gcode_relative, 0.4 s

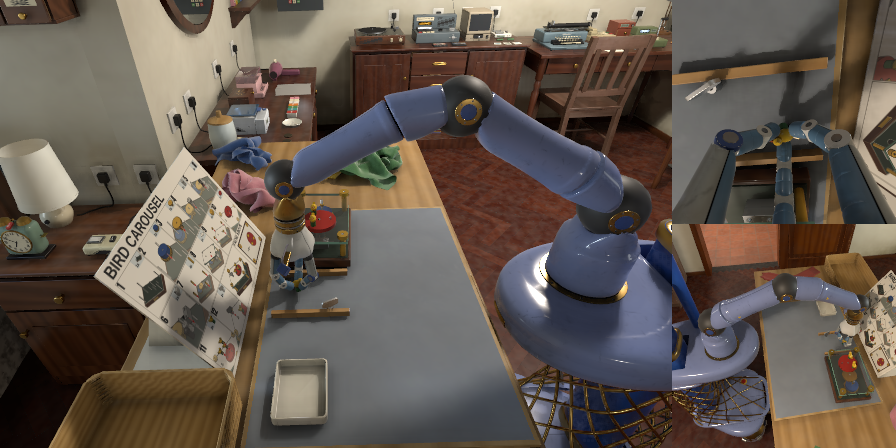R 646 -40 36, 0 0 -100, 81 -59 0, 13, tips 0 -14 146, 14 7 146, -12 7 147. Base. Camera 557 602 648, 0 -81 -58, -100 2 -3

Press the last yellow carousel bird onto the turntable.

G91 G1 X0.2 Y-0.9 Z29.1 A0.0 B0.0 C0.0 S0.1
